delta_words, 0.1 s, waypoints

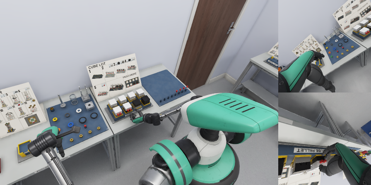R 17 940 700, -53 8 85, -44 83 -35, 28, tips 15 26 125, 24 73 127, 7 66 126, -10 40 66, -22 39 60. L -310 685 324, 0 100 -1, 51 -1 -86, 96, tips 15 12 123, 21 -106 124, 4 -106 125, -13 -107 122, -28 -104 102. Base. Camera 1017, 4 72 69, 100 -6 0

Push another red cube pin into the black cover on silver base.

R right 36 up 6 away 20 tipnear 8 cw 5 tipleft 1 close 3t500500500i500494499m500500500r500501499l500500500 L right 0 tipaway 0 B500500500
